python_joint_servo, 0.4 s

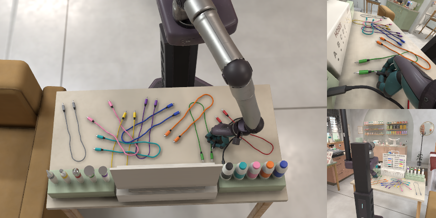R joints -12 93 15 73 120 -61 28, 456 28 797, 27 -26 -93, -69 -73 0, 0, tips 18 37 105, 18 59 107, 6 43 66, -9 40 58, -21 40 53. Torso joints 916. Base. Camera 1097 -319 2581, -44 8 -90, 22 98 -1
arm.servo_j([-0.207, 1.622, 0.256, 1.281, 2.092, -1.073, 0.492])
arm.gripper.move(0.000)
arm.move_thumb(0.018, 0.037, 0.105)
arm.move_index(0.018, 0.059, 0.107)
arm.move_middle(0.006, 0.043, 0.066)
arm.move_ring(-0.009, 0.040, 0.058)
arm.move_little(-0.021, 0.040, 0.053)
torso.move(0.916)
base.move(0.000, 0.000, 0.000)

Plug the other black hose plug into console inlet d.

arm.servo_j([-0.203, 1.600, 0.258, 1.305, 2.093, -1.072, 0.495])
arm.move_thumb(0.020, 0.056, 0.094)
arm.move_index(0.022, 0.040, 0.095)
arm.move_middle(0.006, 0.044, 0.063)
arm.move_ring(-0.010, 0.041, 0.057)
arm.move_little(-0.021, 0.040, 0.051)
